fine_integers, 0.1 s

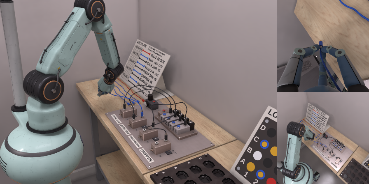R 377 262 60, 0 65 -76, 0 -76 -65, 5, tips 0 -18 148, 5 1 145, -7 3 146. Camera -279 -1015 755, 53 73 -44, 81 -59 -2
37661,26194,6013,-24317,-64,10,477,0,-1818,14758,544,59,14507,-670,337,14619

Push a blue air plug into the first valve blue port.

37588,25332,8308,-24382,281,-37,576,0,-1388,14730,544,759,14607,-573,317,14594
